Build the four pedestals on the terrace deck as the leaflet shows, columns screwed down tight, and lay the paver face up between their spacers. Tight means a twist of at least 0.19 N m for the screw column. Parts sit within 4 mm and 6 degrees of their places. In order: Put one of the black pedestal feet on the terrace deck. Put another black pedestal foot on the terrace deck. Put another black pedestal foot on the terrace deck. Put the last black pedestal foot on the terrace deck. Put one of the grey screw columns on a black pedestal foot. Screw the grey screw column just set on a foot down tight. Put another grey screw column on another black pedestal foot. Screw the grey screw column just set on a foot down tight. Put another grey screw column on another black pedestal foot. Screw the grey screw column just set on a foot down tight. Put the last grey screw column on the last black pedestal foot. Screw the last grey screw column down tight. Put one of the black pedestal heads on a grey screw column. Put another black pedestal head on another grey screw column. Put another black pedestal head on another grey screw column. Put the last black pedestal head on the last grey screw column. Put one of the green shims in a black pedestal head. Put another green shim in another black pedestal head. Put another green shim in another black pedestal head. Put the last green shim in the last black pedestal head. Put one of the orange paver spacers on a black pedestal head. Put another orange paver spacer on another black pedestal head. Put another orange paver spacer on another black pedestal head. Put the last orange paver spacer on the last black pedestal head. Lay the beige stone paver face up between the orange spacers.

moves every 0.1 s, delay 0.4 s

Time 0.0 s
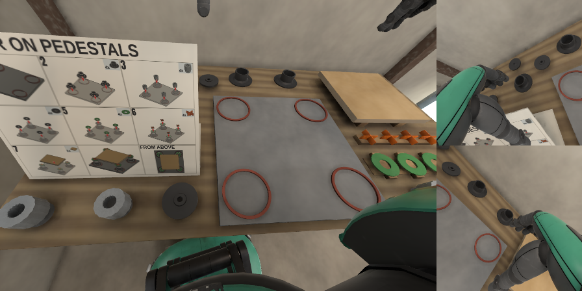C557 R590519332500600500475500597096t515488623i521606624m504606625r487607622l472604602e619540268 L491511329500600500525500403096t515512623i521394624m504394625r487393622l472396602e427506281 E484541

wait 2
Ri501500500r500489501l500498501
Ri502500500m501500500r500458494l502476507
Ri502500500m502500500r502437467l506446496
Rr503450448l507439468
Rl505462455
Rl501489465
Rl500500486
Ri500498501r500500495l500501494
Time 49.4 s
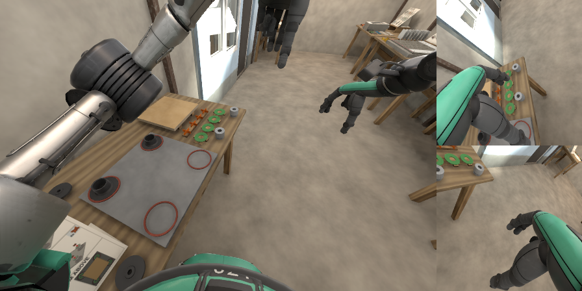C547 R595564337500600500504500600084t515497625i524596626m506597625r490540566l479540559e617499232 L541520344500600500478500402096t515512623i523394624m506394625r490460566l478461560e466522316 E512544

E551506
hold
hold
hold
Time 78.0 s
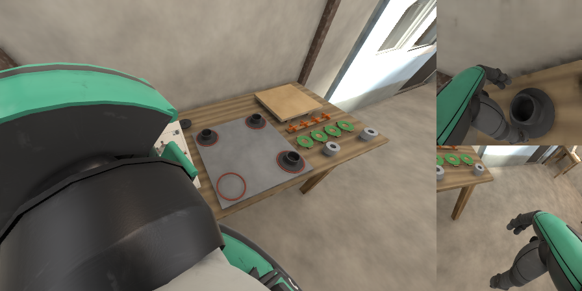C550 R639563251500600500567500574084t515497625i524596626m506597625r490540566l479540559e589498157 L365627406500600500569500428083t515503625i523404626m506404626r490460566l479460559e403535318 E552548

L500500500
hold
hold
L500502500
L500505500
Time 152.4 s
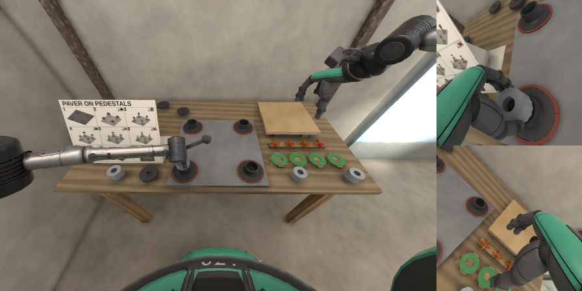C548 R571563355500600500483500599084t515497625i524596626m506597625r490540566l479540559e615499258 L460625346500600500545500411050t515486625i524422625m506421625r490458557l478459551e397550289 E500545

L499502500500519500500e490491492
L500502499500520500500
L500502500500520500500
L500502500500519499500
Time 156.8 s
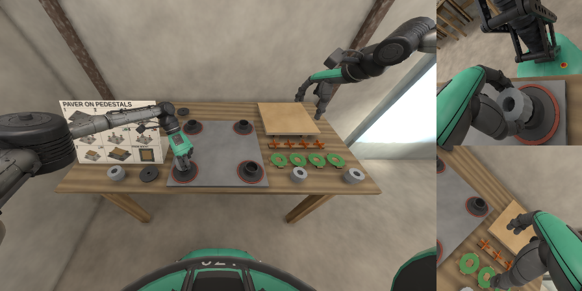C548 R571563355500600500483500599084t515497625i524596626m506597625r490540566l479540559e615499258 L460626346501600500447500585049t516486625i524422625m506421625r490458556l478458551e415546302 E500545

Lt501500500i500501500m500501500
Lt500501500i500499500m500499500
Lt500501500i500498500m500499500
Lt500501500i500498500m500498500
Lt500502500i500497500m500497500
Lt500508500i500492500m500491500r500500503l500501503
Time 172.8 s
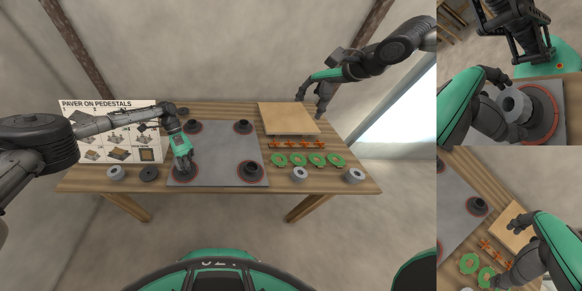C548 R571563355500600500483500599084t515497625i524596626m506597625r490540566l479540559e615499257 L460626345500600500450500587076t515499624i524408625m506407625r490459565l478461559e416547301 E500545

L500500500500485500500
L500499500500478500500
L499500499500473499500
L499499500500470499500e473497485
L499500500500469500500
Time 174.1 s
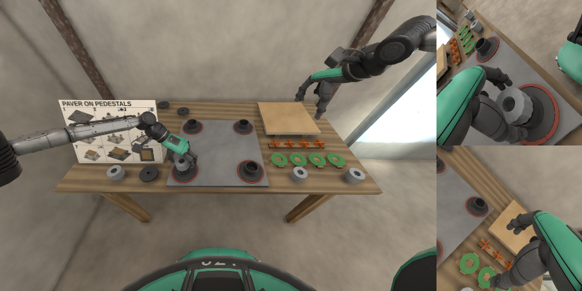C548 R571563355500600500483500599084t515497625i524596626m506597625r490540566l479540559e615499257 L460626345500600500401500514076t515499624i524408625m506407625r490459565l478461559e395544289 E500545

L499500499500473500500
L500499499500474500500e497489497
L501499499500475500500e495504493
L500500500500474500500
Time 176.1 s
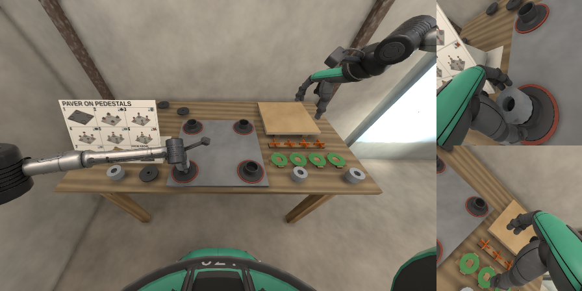C548 R571563355500600500483500599084t515497625i524596626m506597625r490540566l479540559e615499257 L460625346501600501551500414076t515499624i524408625m506407625r490459565l478461559e398553289 E500545

L500499500500494500500
hold
hold
hold
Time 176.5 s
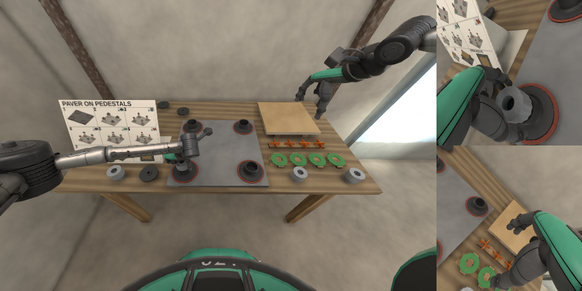C548 R571563355500600500483500599084t515497625i524596626m506597625r490540566l479540559e615499257 L460626345500600500578500438076t515499624i524408625m506407625r490459565l478461559e406556293 E500545

Lt500495500i500505500m500505500
hold
Lt500495500i500505500m500505500
Lt500495500i500505500m500505500
Lt500495500i500505500m500505500
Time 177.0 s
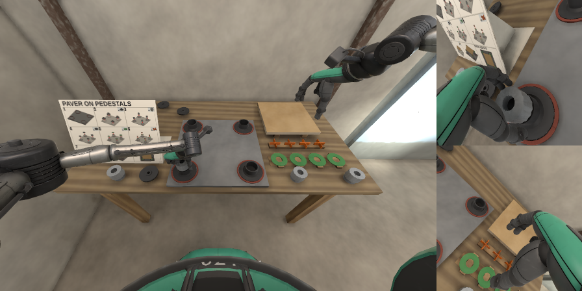C548 R571563355500600500483500599084t515497625i524596626m506597625r490540566l479540559e615499257 L460626345500600500582500442076t515499624i524408625m506407625r490459565l478461559e407556294 E500545

Lt500495500i500505500m500505500
Lt500496500i500505500m500505500
Lt500496500i500505500m501505500
Lt500496500i500499500m501505500
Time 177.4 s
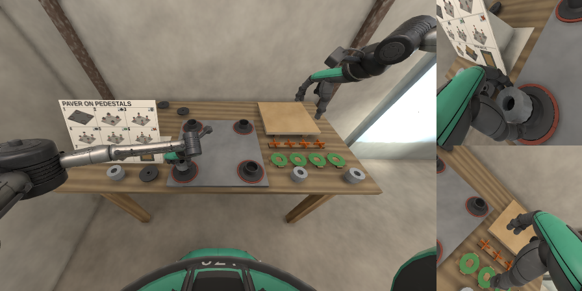C548 R571563355500600500483500599084t515497625i524596626m506597625r490540566l479540559e615499257 L460626345500600500582500442062t515492624i524415625m506414625r490459565l478461559e407556294 E500545

Lt500495500i500502500m500502500
Lt501482498i499509499m500507498r500500498l501500499
Lt502471494i499515498m499514496r500500497l501500497
Lt502467492i498516497m499516495
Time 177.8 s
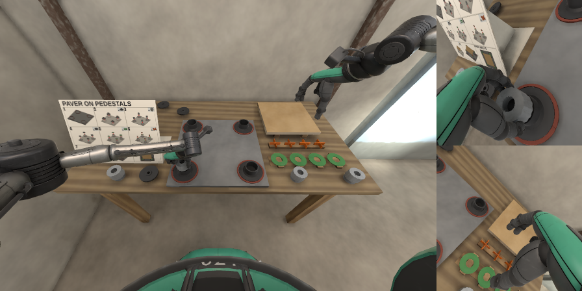C548 R571563355500600500483500599084t515497625i524596626m506597625r490540566l479540559e615499257 L460626345500600500582500442054t515488624i524419626m506420626r490459565l478461559e407556294 E500545

Lt502466491i498518497m500518495r500500497l500500497
Lr500500497
Ll500500498
Lr500500497l501499498
L500500500500502500500
L500501500500504500500r500499497l500499498
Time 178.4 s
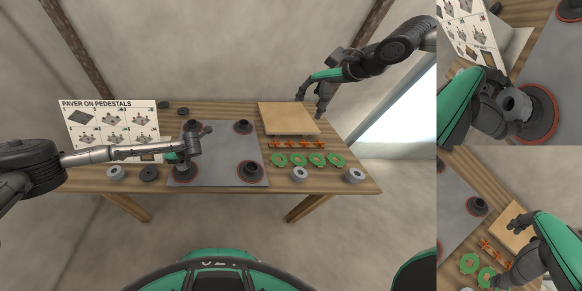C548 R571563355500600500483500599084t515497625i524596626m506597625r490540566l479540559e615499257 L460626345500600500582500442050t515486624i524421625m505421625r490459562l479461556e407556294 E500545

L500501500500508500500
L500502500500512500500
L501502500500515500500r499499499l500499499
L500502500500517500500
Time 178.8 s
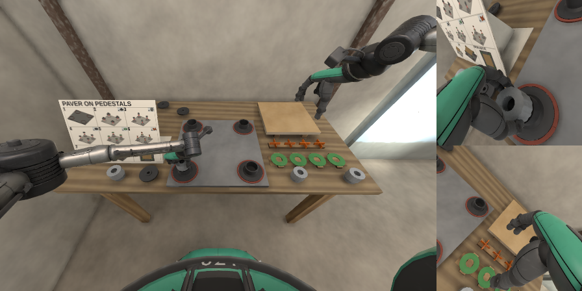C548 R571563355500600500483500599084t515497625i524596626m506597625r490540566l479540559e615499257 L460626345500600500581500441050t516485624i524421625m506421625r490459559l479460553e407556294 E500545

L500502500499519500500
L500502500499519500500e487491494
L500502500500519500500
L500502500500520500500
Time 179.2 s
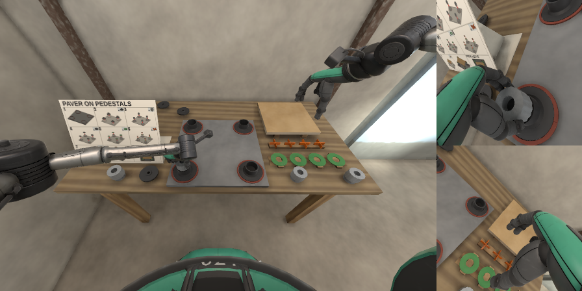C548 R571563355500600500483500599084t515497625i524596626m506597625r490540566l479540559e615499258 L460626346500600500569500427049t515485624i524421625m506421625r490458557l478459552e404555293 E500545

L499502499500520500500
L499502499500519499500
L499502500500519499500
L500502500500520500500
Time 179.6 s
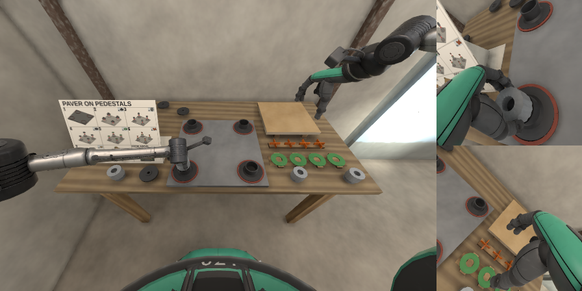C548 R571563355500600500483500599084t515497625i524596626m506597625r490540566l479540559e615499258 L460626346500600500546500411050t515486624i524421625m506421625r490458557l478458551e398552290 E500545

L500502499500520500500e491491493
L500502500500519500500
L500502500499519500500
L500502500499519500500
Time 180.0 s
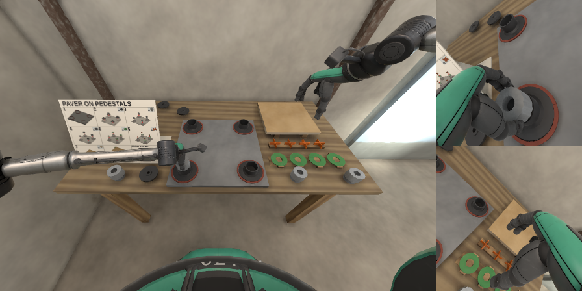C548 R571563355500600500483500599084t515497625i524596626m506597625r490540566l479540559e615499258 L460626346500600500519500402049t515486624i524421625m506421625r490458557l478458551e393549286 E500545

L500502499500520500500
L500502499500520500500
L500502500500519500500
L500502499500519500500
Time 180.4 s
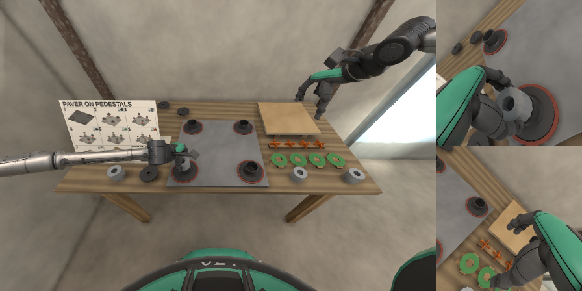C548 R571563355500600500483500599084t515497625i524596626m506597625r490540566l479540559e615499258 L460626346500600500491500400049t515486624i524421625m506421625r490458557l478458551e389546283 E500545

L500502499499519500500
L499503499499519499500e499488502
L499503499499520499500
L499502499500520500500
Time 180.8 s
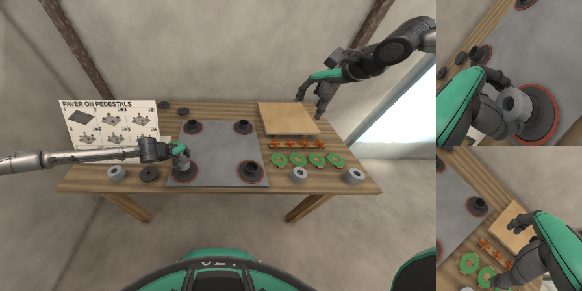C548 R571563355500600500483500599084t515497625i524596626m506597625r490540566l479540559e615499258 L460626346499600501463500407049t515486624i524421625m506421625r490458557l478458551e386543280 E500545

L500502499500519500500
L500503499499519500500
L499503500499519501500t504466492r500499499
L499503500500519501500
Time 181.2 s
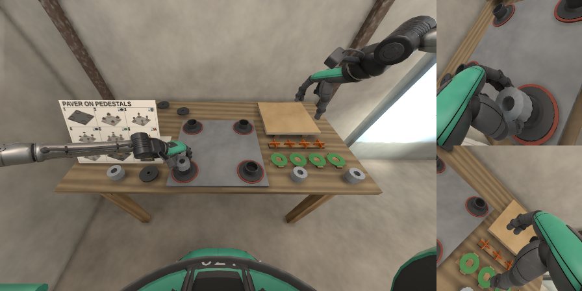C548 R571563355500600500483500599084t515497625i524596626m506597625r490540566l479540559e615499258 L460626346500600500438500421049t515486624i524421625m506421625r490458557l478458551e386539281 E500545

L500503499500520500500
L500503499499520500500
L500503499499520500500
L500503499499519500500
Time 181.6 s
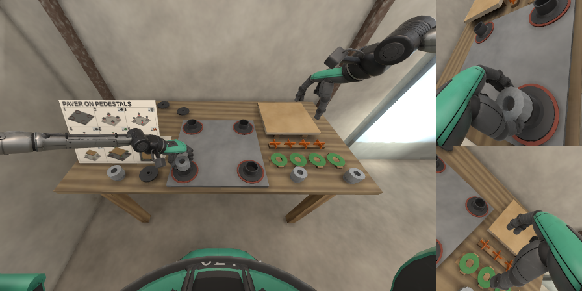C548 R571563355500600500483500599084t515497625i524596626m506597625r490540566l479540559e615499258 L460626346500600500419500441049t516486624i524421625m506421625r490457556l478458551e388534284 E500545

L500503499500519500500t501466491m500516496
L500503499500520500500
L500503499499520500500
L499503499499520500500e511506509
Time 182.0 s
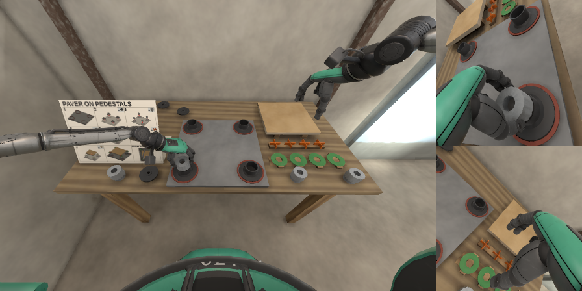C548 R571563355500600500483500599084t515497625i524596626m506597625r490540566l479540559e615499258 L460626346500600500406500466049t517486624i524421625m506422625r490457556l478458551e389538284 E500545

L499503499499520500500
L499503499500519500500
L500503499500519500500t500466492
L500502499499520500500
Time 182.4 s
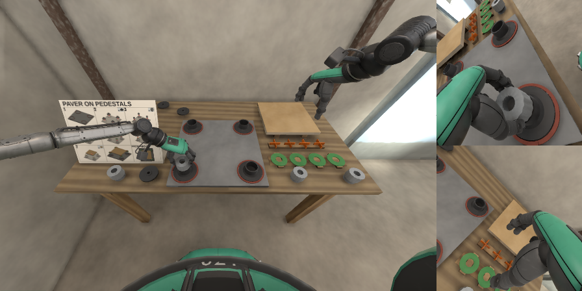C548 R571563355500600500483500599084t515497625i524596626m506597625r490540566l479540559e615499258 L460627346500600501400500494049t517486624i524421625m506422625r490457556l478458551e391543286 E500545

L500502499499520501500
L500503499500520501500
L500503499500520500500e516501512
L499503499499519500500
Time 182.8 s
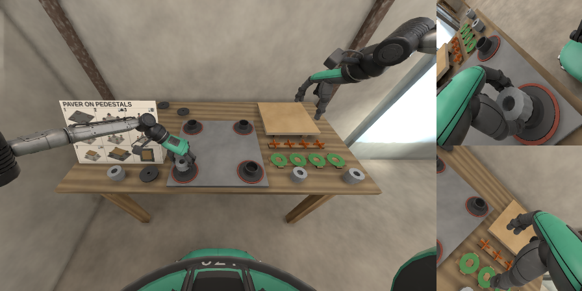C548 R571563355500600500483500599084t515497625i524596626m506597625r490540566l479540559e615499258 L460627346501600501402500522049t516486624i524421625m506421625r490457556l478458551e396545290 E500545

L499503499499519501500
L499503499500520501500
L499503499500520500500
L499503499499520500500
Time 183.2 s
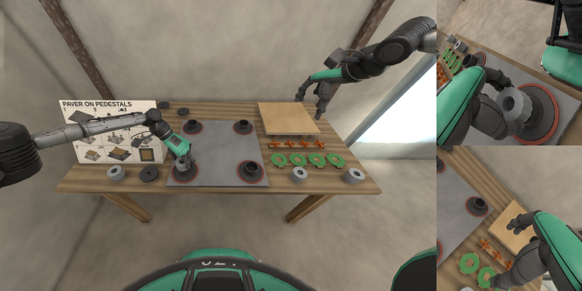C548 R571563355500600500483500599084t515497625i524596626m506597625r490540566l479540559e615499258 L460627346501600501413500549049t515486624i524421625m506421625r490457556l478458551e402546294 E500545

L500503499499518501500
L500503499500516501500
L499503500500514500500
L499502500500511500500
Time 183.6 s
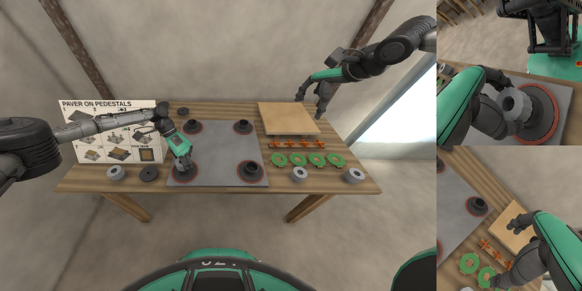C548 R571563355500600500483500599084t515497625i524596626m506597625r490540566l479540559e615499258 L460627346501600500430500571049t515486624i524421625m506421625r490457556l478458551e408547298 E500545

L499502500500506501500
Le505497502
hold
hold
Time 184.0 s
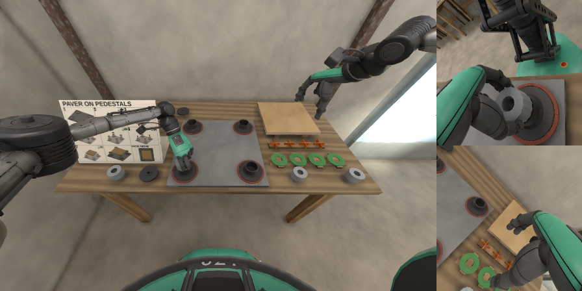C548 R571563355500600500483500599084t515497625i524596626m506597625r490540566l479540559e615499258 L460627346501600500447500585049t515486624i524421625m506421625r490457556l478458551e415547301 E500545

hold
Lt501482497i499509499m500509498
Lt501500500i500500501m500501500
Lt500501500i500499500m500499500
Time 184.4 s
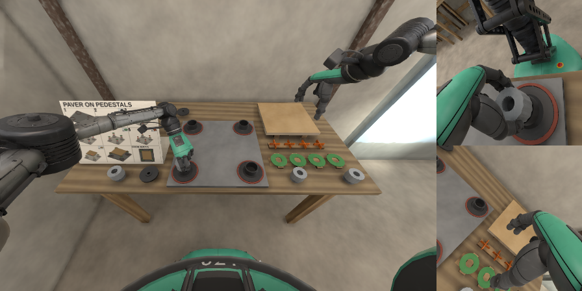C548 R571564355500600500483500599084t515497625i524596626m506597625r490540566l479540559e615499258 L460627346500600500450500587049t515486624i524421625m506421625r490457556l478458551e417547302 E500545

L500502500t500501500i500498500m500499500
Lt500501500m500498500
Lt500502500i500498500m500498500
Lt500509500i500492500m500491500r500502503l500502502
Lt500512500i499488500m500487500r501503504l501503503
Lt500509500i499491500m501491500r500502506l501502505
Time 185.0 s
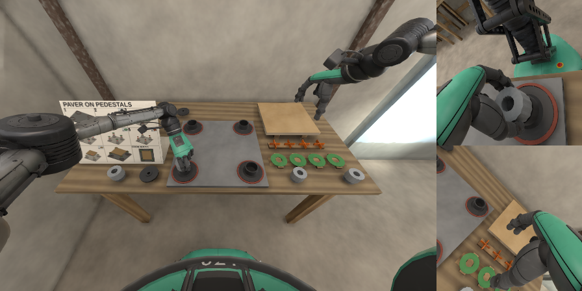C548 R571564355500600500483500599084t515497625i524596626m506597625r490540566l479540559e615499258 L460628346500600500450500587054t515488624i525419626m506419625r490457556l478458551e417547302 E500545

Lt500503500i499497500m501497500l500501504
Ll500500503
Lr500500502
Lr500500502l501500502
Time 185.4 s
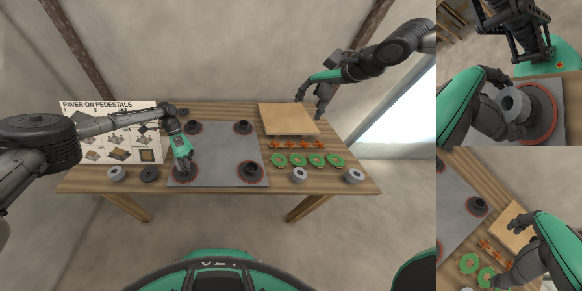C548 R571564355500600500483500599084t515497625i524596626m506597625r490540566l479540559e615499258 L460628346500600500450500587074t515498625i524409626m506408625r490460559l479461554e417547302 E500545

Lr500500502
Lr500500502l500500502
L500498499
Lr500500501
L501498500
hold
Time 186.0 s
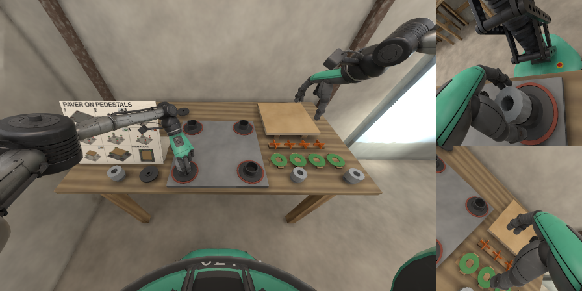C548 R571564355500600500483500599084t515497625i524596626m506597625r490540566l479540559e615499258 L460628346500600500450500587076t514499625i523408626m507407625r490460565l479461559e417547302 E500545

hold
hold
L500499500500497500500
L500499500500492500500
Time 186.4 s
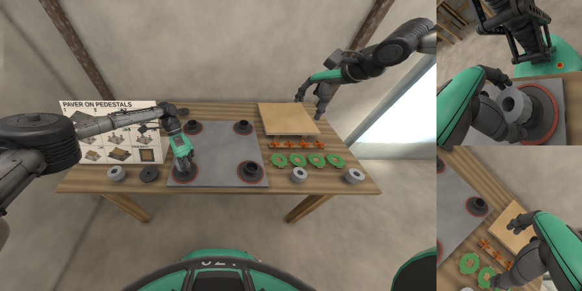C548 R571564355500600500483500599084t515497625i524596626m506597625r490540566l479540559e615499258 L460627346500600500450500587076t514499625i523408626m507407625r490460566l479461560e417547302 E500545

L499500499500484500500
L499501499500478500500
L499500500500473499500
L500499500500470499500e473496487
L500500499500469500500
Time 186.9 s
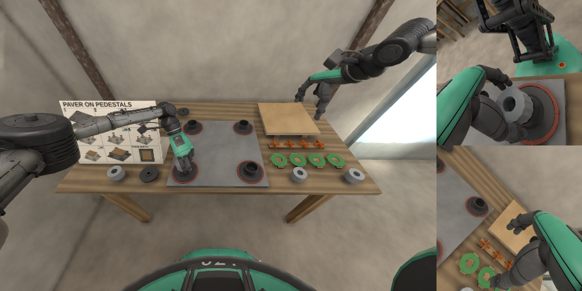C548 R571564355500600500483500599084t515497625i524596626m506597625r490540566l479540559e615499258 L460627346500600500445500584076t514499625i523408626m507407625r490460566l479461560e415547301 E500545

L500500499500468500500
L500499500500468499500
L499499500500468499500e477493483
L499500500501468500500
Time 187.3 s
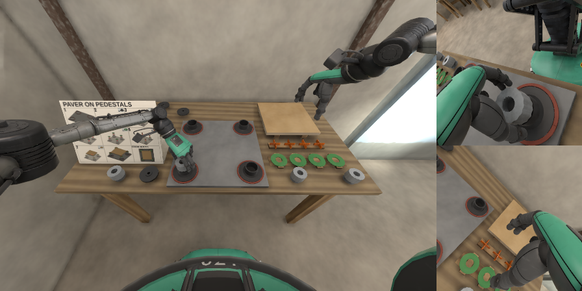C548 R571563355500600500483500599084t515497625i524596626m506597625r490540566l479540559e615499258 L460627346500600500418500558076t514499625i523408626m507407625r490460566l479461560e406546297 E500545

L500500499501468500500
L500500499500469499500
L500500500500469500500e490484492
L500500500500471500500
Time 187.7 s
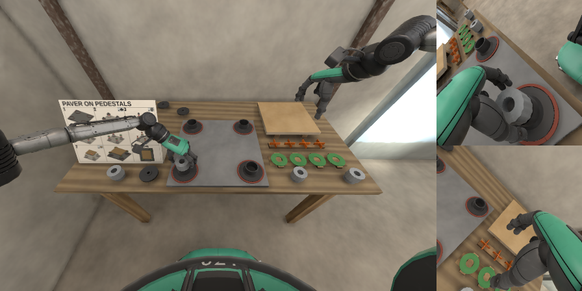C548 R571563355500600500483500599084t515497625i524596626m506597625r490540566l479540559e615499257 L460626345500600500401500514076t514499625i523408626m507407625r490460566l479461560e395544289 E500545

L500499500500474500500
L499500499500475500500e498487499
L501499499500476500500e495500495
L501499500500476500500
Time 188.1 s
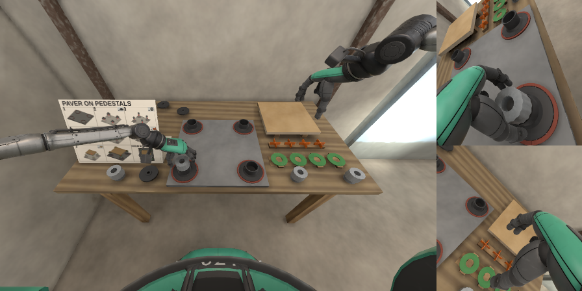C548 R571563355500600500483500599084t515497625i524596626m506597625r490540566l479540559e615499257 L460627345499600500405499468076t514499625i523408626m507407625r490460566l479461560e389539284 E500545

L500500500500474500500
L499499501500470500500
L500500501500468500500
L500499501501467500500
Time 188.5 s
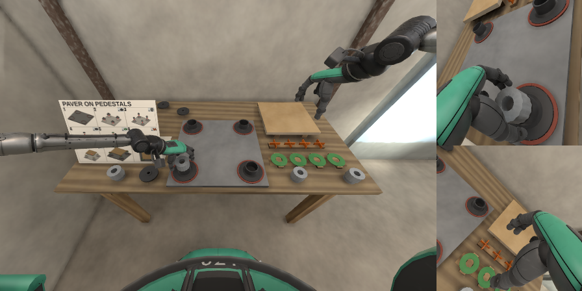C548 R571563355500600500483500599084t515497625i524596626m506597625r490540566l479540559e615499257 L460626345500600500424500436076t514499625i523408626m507407625r490460566l479461560e387534283 E500545

L500499501501468500500
L500500500500468501500
L500500500500468501500
L500500500500468501500
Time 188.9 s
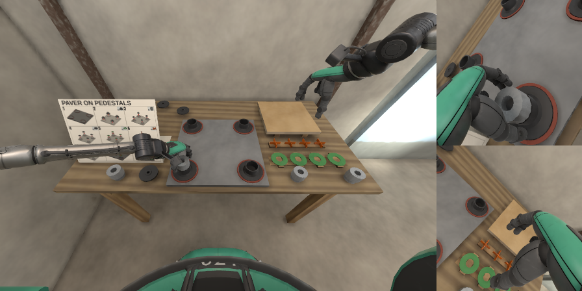C548 R571562355500600500483500599084t515497625i524596626m506597625r490540566l479540559e615499257 L460626345500600499457499410076t514499625i523408626m507407625r490460566l479461560e386541280 E500545

L500501499500468500500e520510515
L501501500500467500500
L501500500499467501500
L501501499499468501500
